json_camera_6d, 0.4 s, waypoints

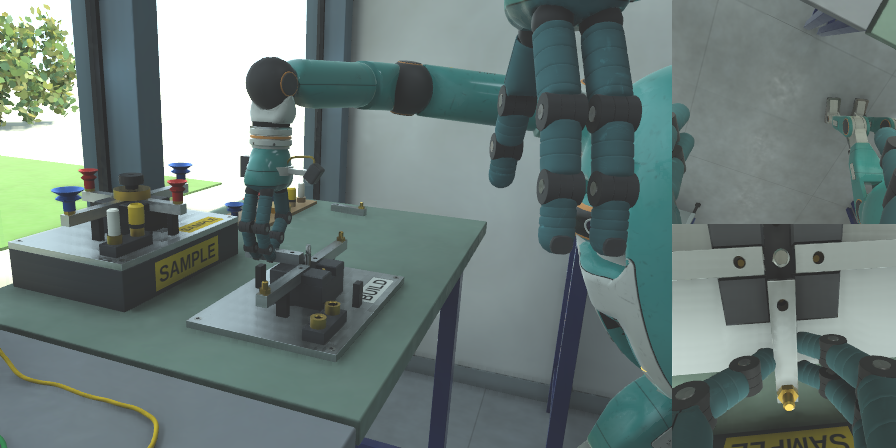R -99 36 839, -4 98 20, -38 17 -91, 9, tips 0 -13 145, 12 14 147, -12 14 146. L 113 -21 327, -3 96 26, 3 -26 96, 126, tips 0 75 145, 12 -74 147, -12 -74 147. Base. Camera 1150, 3 -96 -26
{"right": {"position": [-0.099, 0.036, 0.839], "rotation": [0.923, 0.115, -0.366, -0.381, 0.166, -0.909], "gripper": 0.009, "thumb": [0.000, -0.013, 0.145], "index": [0.012, 0.014, 0.147], "middle": [-0.012, 0.014, 0.146]}, "left": {"position": [0.113, -0.021, 0.327], "rotation": [-0.999, -0.042, 0.023, 0.034, -0.262, 0.965], "gripper": 0.126, "thumb": [0.000, 0.075, 0.145], "index": [0.012, -0.074, 0.147], "middle": [-0.012, -0.074, 0.147]}, "base": [0.000, 0.000, 0.000]}

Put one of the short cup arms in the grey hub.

{"right": {"position": [-0.099, 0.045, 0.841], "rotation": [0.924, 0.115, -0.366, -0.381, 0.166, -0.910], "gripper": 0.000, "thumb": [0.000, 0.017, 0.128], "index": [0.012, -0.013, 0.133], "middle": [-0.012, -0.012, 0.133]}, "left": {"position": [0.113, -0.020, 0.327], "rotation": [-0.999, -0.042, 0.023, 0.034, -0.262, 0.965], "gripper": 0.126, "thumb": [0.000, 0.075, 0.145], "index": [0.012, -0.074, 0.147], "middle": [-0.012, -0.074, 0.147]}, "base": [0.000, 0.000, 0.000]}
